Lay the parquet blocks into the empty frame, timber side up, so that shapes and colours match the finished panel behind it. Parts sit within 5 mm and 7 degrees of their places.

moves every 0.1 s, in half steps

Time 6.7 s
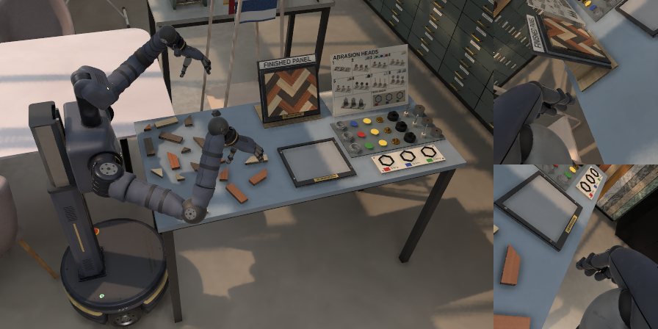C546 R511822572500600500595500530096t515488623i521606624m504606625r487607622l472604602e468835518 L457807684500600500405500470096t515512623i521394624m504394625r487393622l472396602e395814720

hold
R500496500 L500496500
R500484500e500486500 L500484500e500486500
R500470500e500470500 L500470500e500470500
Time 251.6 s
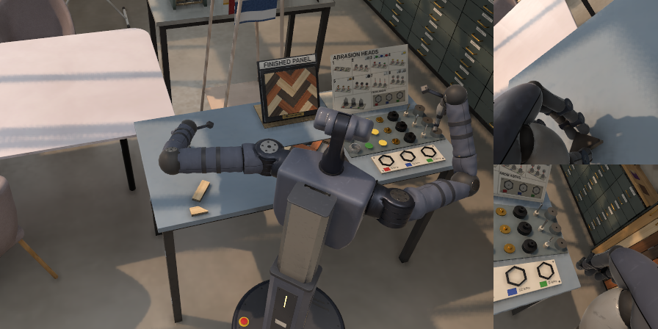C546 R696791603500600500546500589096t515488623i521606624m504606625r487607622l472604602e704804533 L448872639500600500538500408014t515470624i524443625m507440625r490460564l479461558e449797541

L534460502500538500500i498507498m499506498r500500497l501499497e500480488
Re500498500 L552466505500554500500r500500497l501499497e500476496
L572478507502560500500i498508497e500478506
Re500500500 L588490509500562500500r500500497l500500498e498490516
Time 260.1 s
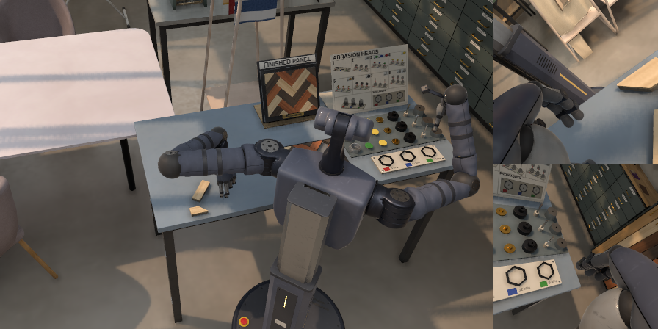C546 R696791603500600500546500589096t515488623i521606624m504606625r487607622l472604602e704803533 L488867570501600501470499595048t515484624i524422625m507422625r490460566l478461559e450793533

L401502421e527396420
L409506429e529414442
L423514441e524432470
L439520453e516442496
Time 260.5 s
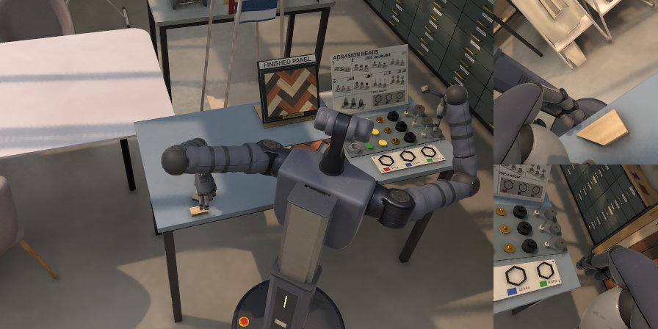C546 R696791603500600500546500589096t515488623i521606624m504606625r487607622l472604602e704804533 L470869555500600500470500595048t515484624i524422625m507422625r490460566l478461559e456775520

L460520469e508460512
L478516482e502480514
L492508494e498492508
L498502498e498498504
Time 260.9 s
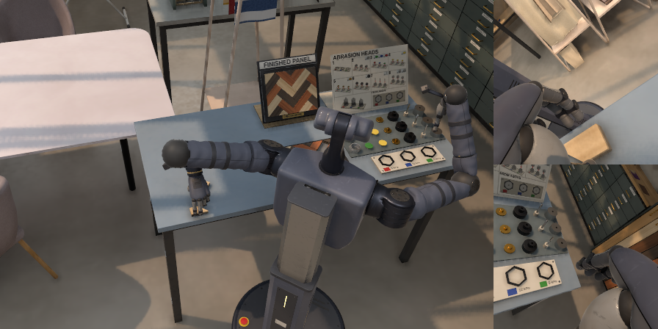C546 R696791603500600500546500589096t515488623i521606624m504606625r487607622l472604602e704803533 L466871552500600500470500595048t515484624i524422625m507422625r490460566l478461559e457769522

Le500500502
hold
hold
L500512502
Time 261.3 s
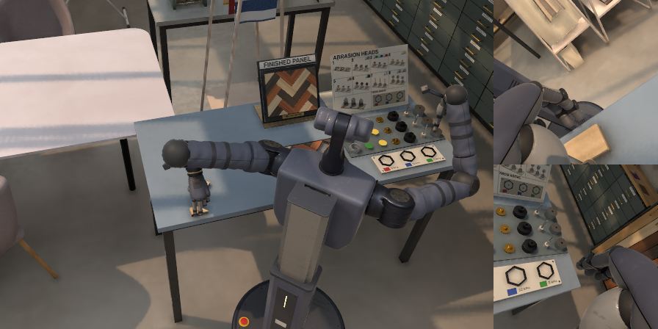C546 R696791603500600500546500589096t515488623i521606624m504606625r487607622l472604602e704804533 L466872552500600500470500595048t515484624i524422625m507422625r490460566l478461559e457769522

L498526502500498500500
L498526502
L500516500
hold
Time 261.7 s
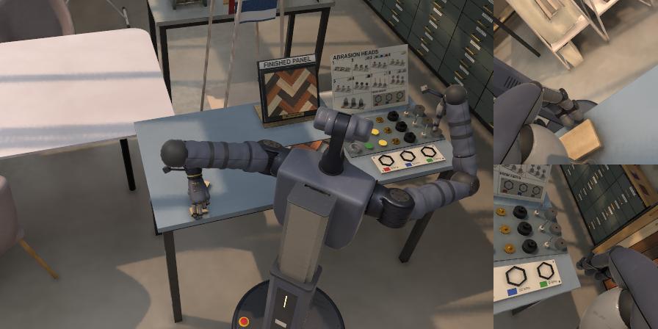C546 R696791603500600500546500589096t515488623i521606624m504606625r487607622l472604602e704803533 L466876552500600500469500595048t515484624i524422625m507422625r490460566l478461559e455771525

L502502500
hold
hold
Lt500496500i500504500m500504500
Lt500495500i500505500m500505500
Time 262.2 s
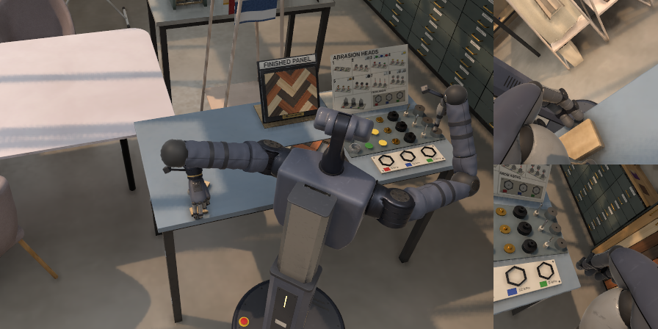C546 R696791603500600500546500589096t515488623i521606624m504606625r487607622l472604602e704803533 L466876552500600500469500595047t515484624i524422625m507423625r490460566l478461559e455772525

Li500505500
Lt500496500i500505500m500505500
Lt500497500i500505500m500505500
Lt500497500i500505500m500505500
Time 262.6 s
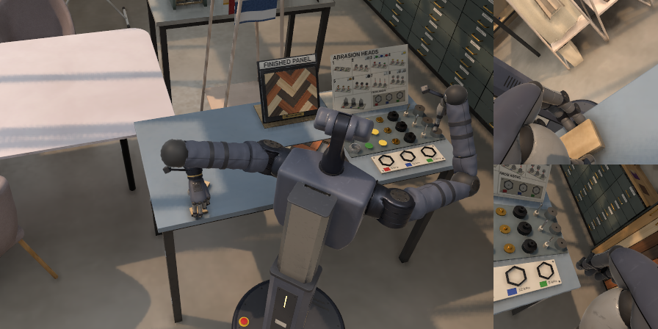C546 R696791603500600500546500589096t515488623i521606624m504606625r487607622l472604602e704803533 L466876552500600500469500595035t515479624i524429625m507429625r490460566l478461559e455772525

Lt500497500i500505500m500505500
Lt500501500i500501500m500501500
Lt500493499i499503499m500502499r500500499
Lt501486497i499505498m499505498r500500497l501500497
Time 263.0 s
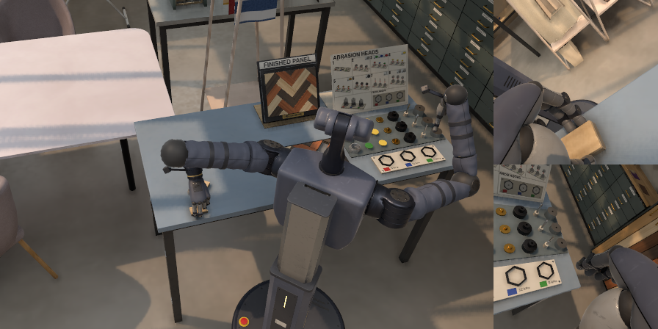C546 R696791603500600500546500589096t515488623i521606624m504606625r487607622l472604602e704803533 L466876552500600500469500595032t515479624i524431625m507431625r490460566l478461559e455772525

L500498500t501481496i499508498m499507497
L500492500t501483496r500500497
L500482500t501483496i499509498m500509497r500500497l501500498
L508468504500504500500r500500497l500500498
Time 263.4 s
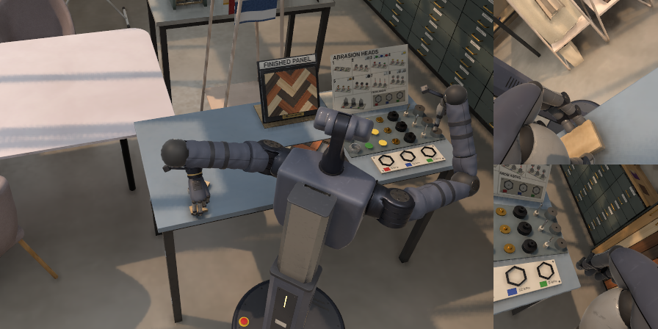C546 R696791603500600500546500589096t515488623i521606624m504606625r487607622l472604602e704803533 L466874552500600500469500595031t515477624i524432625m506432625r490460562l479461556e456770524

L518460510500506500500r500500497l500500498
L534462526500510500500r500500497l500500498e500492504
L551466539500512500500
L571478559500514500500r500499498l500499498
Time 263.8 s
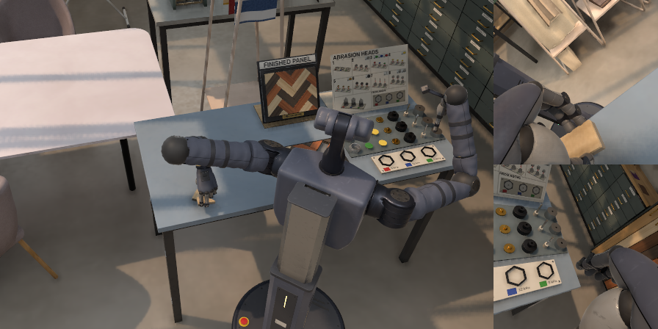C546 R696791603500600500546500589096t515488623i521606624m504606625r487607622l472604602e704803533 L475866559500600500476500597031t515477624i524432625m506432625r491460559l479461553e456768525

L585490573500516500500
L593498579500516500500e474550606
L595500579500514498500r499499499l500499499e482560616
L597500575500512498500e492560624
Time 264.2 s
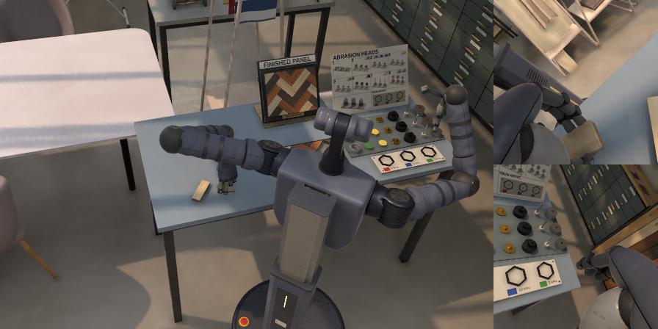C546 R696791603500600500546500589096t515488623i521606624m504606625r487607622l472604602e704804533 L494865575500600500488500599031t515477624i524432625m506432625r490459557l478459552e451777547

L601500571500512500500e504560632
L607500562500514500500r500499499l500499499
L611500556502514498500
L613500548502512498500
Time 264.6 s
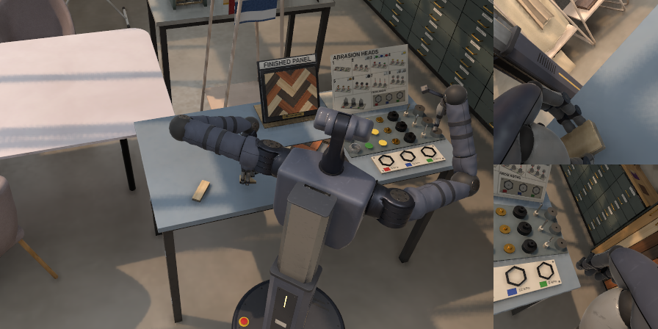C546 R696791603500600500546500589096t515488623i521606624m504606625r487607622l472604602e704804533 L517865589500600500497500600031t515477624i524432625m506432625r490458556l478458551e455790576

L615500544500514498500m500508498r500498499
L617500542500514498500
L617500542502514500500
L617500542502516500500
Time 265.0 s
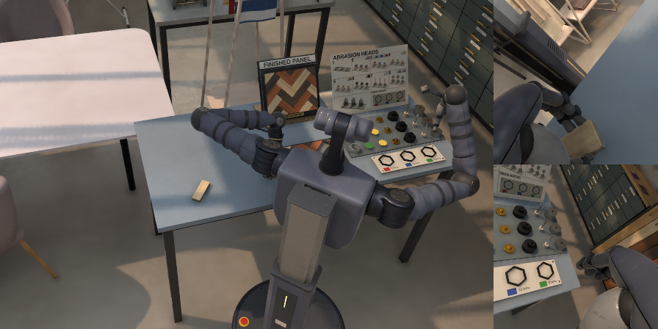C546 R696791603500600500546500589096t515488623i521606624m504606625r487607622l472604602e704803533 L542865598499600500508500600031t515477624i524432625m507432625r490457556l478458551e471801602

L615500544500516498500e609530590
L615498548500516498500e613522578
L611498552500516500500e617518566
L611500552502516498500e621514554
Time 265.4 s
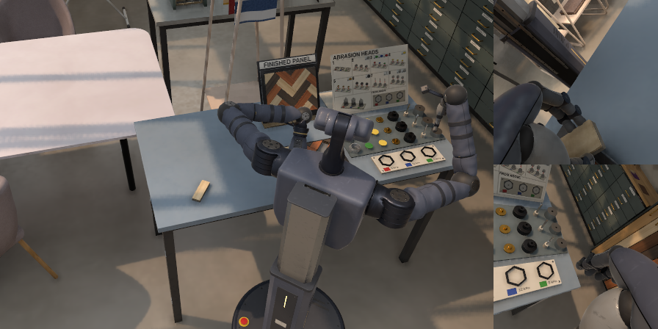C546 R696791603500600500546500589096t515488623i521606624m504606625r487607622l472604602e704804533 L566865609499600499520501598031t515477624i524432625m507432625r490457556l478458551e496807620

L611500554502516498500
L609500556502516498500
L609500558502514500500
L609500558502514500500
